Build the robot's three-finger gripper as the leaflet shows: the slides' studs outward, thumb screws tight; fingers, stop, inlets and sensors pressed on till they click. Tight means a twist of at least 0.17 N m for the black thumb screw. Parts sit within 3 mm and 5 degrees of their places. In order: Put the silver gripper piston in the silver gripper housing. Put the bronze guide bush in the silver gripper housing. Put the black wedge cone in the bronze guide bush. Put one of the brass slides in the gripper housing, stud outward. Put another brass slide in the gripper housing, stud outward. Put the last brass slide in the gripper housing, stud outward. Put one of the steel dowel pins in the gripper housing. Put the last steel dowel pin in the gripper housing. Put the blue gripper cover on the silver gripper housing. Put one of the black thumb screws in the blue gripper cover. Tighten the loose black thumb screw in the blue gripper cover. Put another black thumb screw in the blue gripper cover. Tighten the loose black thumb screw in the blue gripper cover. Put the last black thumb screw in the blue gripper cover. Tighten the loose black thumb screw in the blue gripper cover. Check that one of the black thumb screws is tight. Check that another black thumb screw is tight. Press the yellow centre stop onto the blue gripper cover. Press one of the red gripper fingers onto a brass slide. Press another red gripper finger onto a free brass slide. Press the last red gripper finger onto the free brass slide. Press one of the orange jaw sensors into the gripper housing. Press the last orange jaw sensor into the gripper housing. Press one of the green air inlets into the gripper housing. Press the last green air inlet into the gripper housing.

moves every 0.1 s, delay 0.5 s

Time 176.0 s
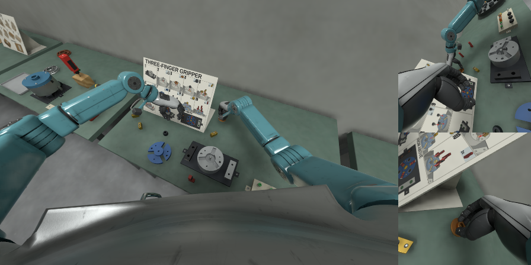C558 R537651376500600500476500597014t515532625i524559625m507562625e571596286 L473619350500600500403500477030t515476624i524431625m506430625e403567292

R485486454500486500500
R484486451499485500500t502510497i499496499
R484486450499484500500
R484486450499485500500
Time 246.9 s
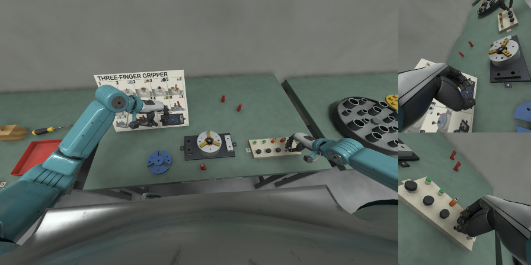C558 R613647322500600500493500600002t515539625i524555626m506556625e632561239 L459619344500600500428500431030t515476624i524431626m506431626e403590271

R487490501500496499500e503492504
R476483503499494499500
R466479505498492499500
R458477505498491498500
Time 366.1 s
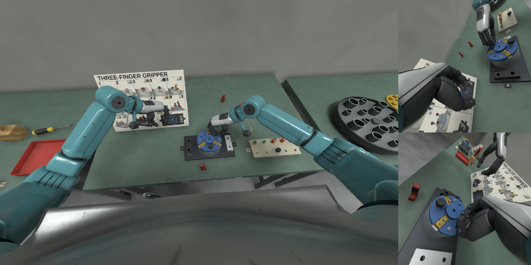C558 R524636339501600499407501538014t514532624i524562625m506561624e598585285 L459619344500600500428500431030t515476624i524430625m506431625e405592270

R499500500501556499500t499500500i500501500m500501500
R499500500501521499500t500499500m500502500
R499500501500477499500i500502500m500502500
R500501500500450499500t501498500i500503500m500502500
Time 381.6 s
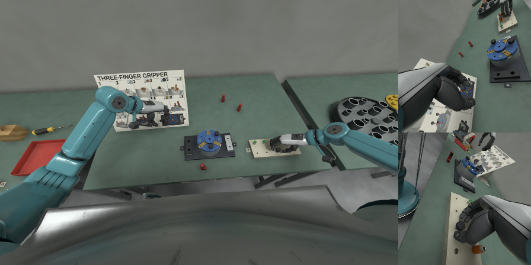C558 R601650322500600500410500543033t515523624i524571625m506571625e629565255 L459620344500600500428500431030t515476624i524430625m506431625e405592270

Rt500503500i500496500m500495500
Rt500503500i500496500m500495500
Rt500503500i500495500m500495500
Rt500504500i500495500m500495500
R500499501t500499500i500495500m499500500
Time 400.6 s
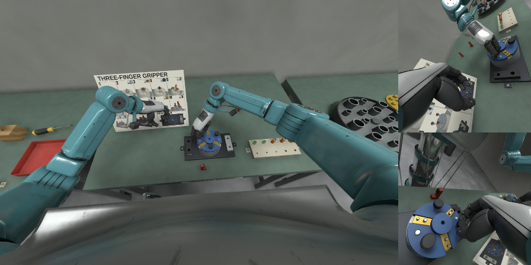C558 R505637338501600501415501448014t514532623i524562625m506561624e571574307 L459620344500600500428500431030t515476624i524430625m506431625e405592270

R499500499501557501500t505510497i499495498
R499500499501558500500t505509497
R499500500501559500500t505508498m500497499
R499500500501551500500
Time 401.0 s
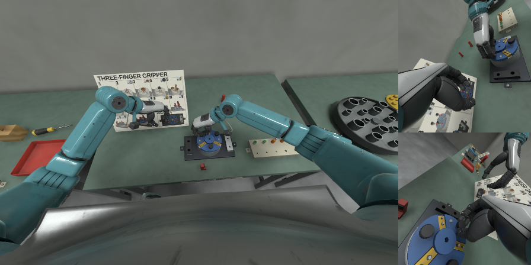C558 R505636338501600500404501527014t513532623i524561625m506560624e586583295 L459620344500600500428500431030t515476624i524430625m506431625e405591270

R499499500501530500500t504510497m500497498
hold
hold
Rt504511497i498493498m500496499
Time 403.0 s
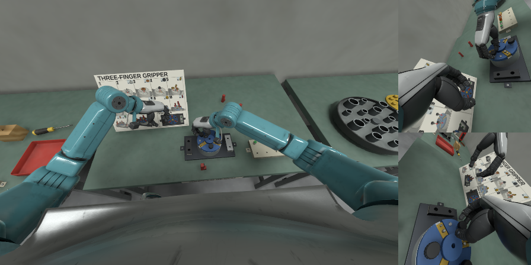C558 R505637337501600500410501544022t515528624i524566625m506565624e586591287 L459619344500600500428500431030t515476624i524430625m506431625e405592270

R499499500500442500500t501505500i500496500
R499500500500442499500i500495500m500495500
R500500499500443499500t501503499i499499500m500500499
R500499499500471499500t501509497i499497499m500498499e465481505
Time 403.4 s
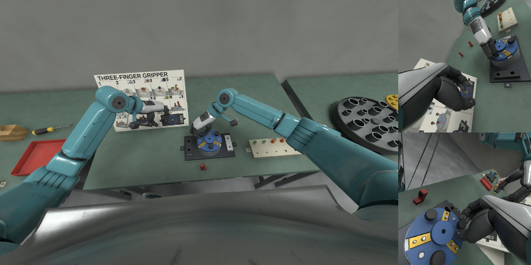C558 R505637338501600500406501466025t515527624i524566625m506567625e580581300 L459619344500600500428500431030t515476624i524430625m506431625e405592270

R500499500500516498500t500516495i498494498m500495498
R502500500500547499500t501517495i499493498m500494498
R501500499500557500500t502517495i499492498e569519491
R500500499500558500500i499491497m500493497
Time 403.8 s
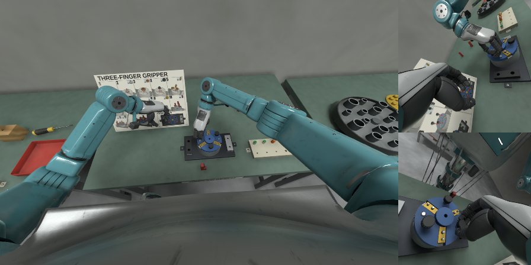C558 R505637338499600500462500408017t516530625i524563625m506562625e556572308 L459619344500600500428500431030t515476624i524430625m506431625e405592270

R500500499500558500500t503515495
R500500499500557501500t503514496i499493498m500494498
R500500498500556502500t504513496i499494498m499495498e537521471
R499500498500555502500t504512497i499495499m499496499e520535462
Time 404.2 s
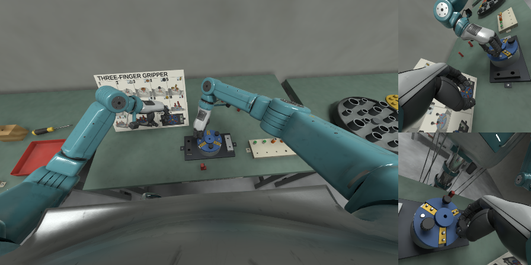C558 R505637338500600501439501421015t514533624i524563625m506562624e558571309 L459619344500600500428500431030t515476624i524430625m506431625e405591270

R499500499500555501500t504511497e506539460
R499500500500556500500t504510497
R499500500501558500500
R499500500501559500500t504509498i499496499m500497499
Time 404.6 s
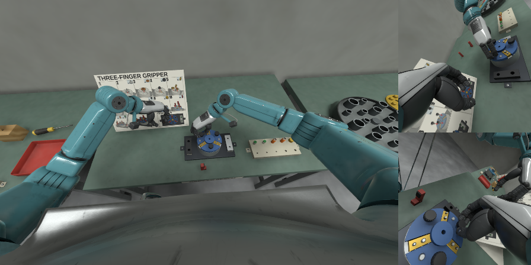C558 R505637338501600500400501491014t514533624i524562625m507562624e582577302 L459620344500600500428500431030t515476624i524430625m506431625e405592270

R499500500501559500500t504508498
R499500501501559500500t502505499i499498499m500499499
R499500501501559500500t500501500i500499500m500499500
R499499500501538499500t500499500i500501500m500501500
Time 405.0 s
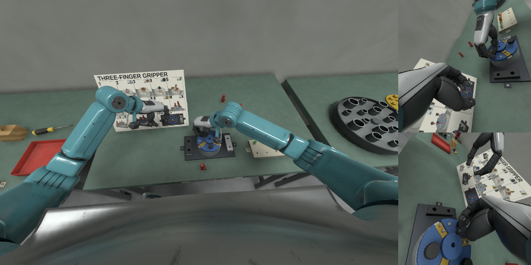C558 R505637338501600499424501565015t514532624i524562625m506561624e586591287 L459620344500600500428500431030t515476624i524430625m506431625e405592270

R500500501501494499500t500499500i500502500m500502500
R501500501500458499500t500498500i500503500m500502500e541491511
R502500500500444499500t500498500i500503500m500503500
R501500500500442500500t500497499i500503500
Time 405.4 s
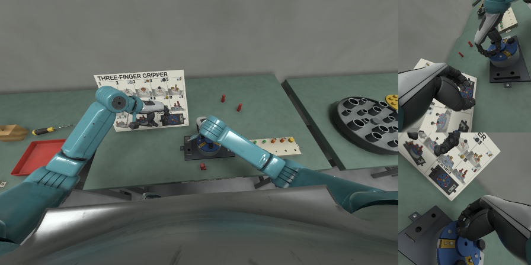C558 R505637338499600499497501600015t515531624i524562625m506561624e571602277 L459619344500600500428500431030t515476624i524430625m506431625e405592271

R500500500500442500500t500498500
R500500501500443500500
R501500502500444501500m501501500
R501499503500445501500t501499500
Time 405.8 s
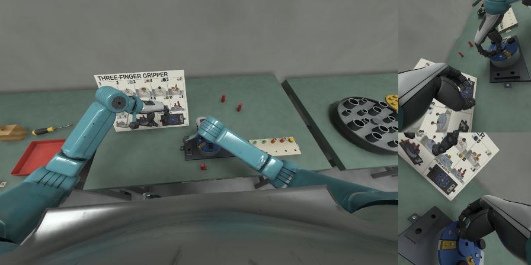C558 R505637338500600500480500598020t515529624i524565625m505564625e569603276 L459619344500600500428500431030t515476624i524430625m506431625e405592271

R501499503500446500500
R500499502499445500500
R499500501499443500500
R499499500499442500500t500504500i500496500m500497500
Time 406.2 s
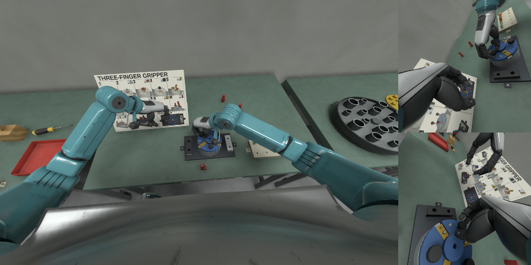C558 R505637337501600500414501551025t514527624i524567625m505566625e586592286 L459620344500600500428500431030t515476624i524430625m506431625e405592270

R499500500500442500500t500505500i500495500m500496500
R499499500500442500500
R500500499500442499500t500501500i500499500m500500501
R500499499500456499500t500507498i499497499m500497499
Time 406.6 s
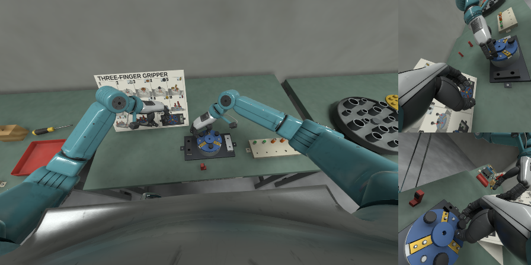C558 R505637338501600500403501475026t515526624i524567625m506567625e582582299 L459620344500600500428500431030t515476624i524430625m506431625e405592270

R500499500500497498500t501514496i499494498m500494498e495495502
R500500500500536498500t501518494i499492497m499492496e543512499
R501500499500554499500t501516495m499495498
R501500499500558500500i498492498m500494498
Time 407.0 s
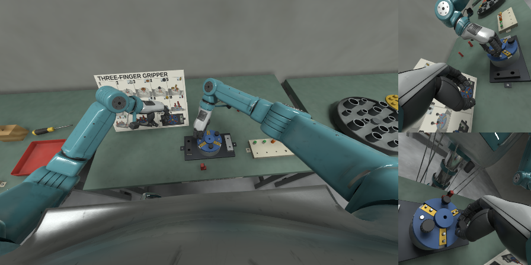C558 R505637338499600501454500411018t515530624i524563625m506563625e560573308 L459620344500600500428500431030t515476624i524430625m506431625e405592270

R500500499500558501500
R500500500500558501500i498493498
R500500500500558501500t503514496i499494498m500495498
R499500499500558501500t503512496i499495498m499496498e527526466
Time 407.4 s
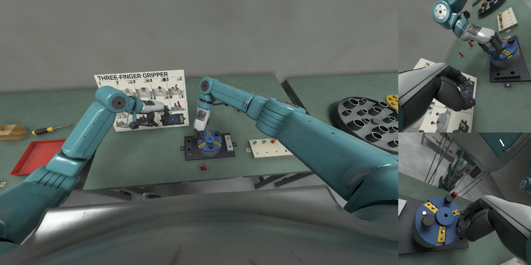C558 R505637338500600501446501416014t515532624i524561625m506561624e555571309 L459619344500600500428500431030t515476624i524430625m506431625e405592270

R500500500500557501500t503511497e512533462
R500500500500556501500t503510497m500496499
R499500500501557500500i499495499
R499500500501558500500t503511497i499494499
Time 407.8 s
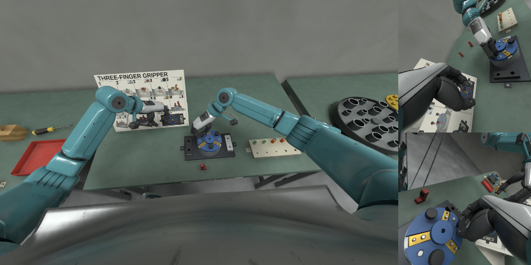C558 R505637338501600500401501483014t514532624i523561625m507561624e580580301 L459619344500600500428500431030t515476624i524430625m506431625e405592270

R499500501501559500500m500495498
R500500501501554500500
R500500500501534499500t503510497i499495498m499496498
Rt503509498m500497499
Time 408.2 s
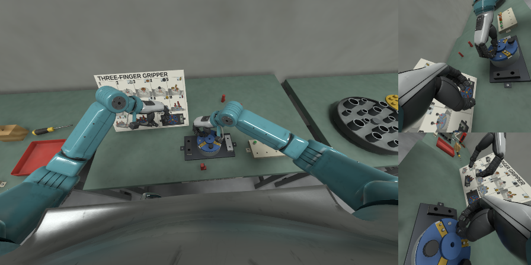C558 R505637338500600499420501560015t514532624i523562625m506562625e586591287 L459620344500600500428500431030t515476624i524430625m506431625e405592270

Rt503508498i499496498
hold
hold
R500500501500515500500t501504499i500498499m500499499
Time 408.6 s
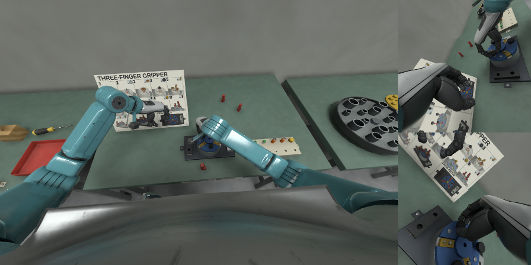C558 R505637338499600500484500599015t515532624i524562625m506562625e573602276 L459620344500600500428500431030t515476624i524430625m506431625e405592271

R500500501500537500500t499500500i500500501m499500500
R499500500500523500500t500499500i500501500m500501500
R499500500500484500500t500499500i500502500m500502500e517497505
R501500501500454500500t500498500i500503500m500502500
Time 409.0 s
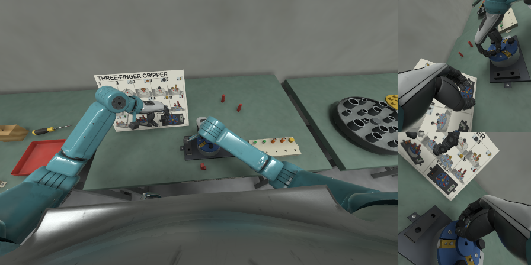C558 R505637338500600500489500599015t516532624i523562625m507562625e569603275 L459620344500600500428500431030t515476624i524430625m506431625e405592270

R502500500500444500500t500497500i500503500m500503500
R500500500500442500500
R499500500500442500500i500501500
R501500501500443501500t500499500i500501500m500501500
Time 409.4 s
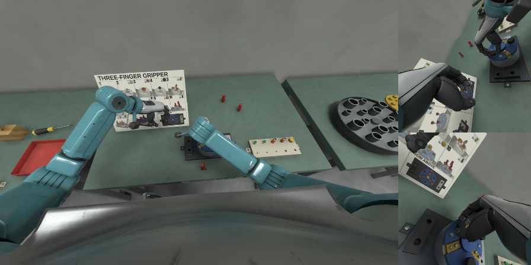C558 R505637338500600500514500599018t515530624i524563625m506563625e561604273 L459620344500600500428500431030t515476624i524430625m506431625e405592271

R502499501499444501500i500501500m500501500
R501499501499445501500
R500499501499445501500
R499499501499444501500
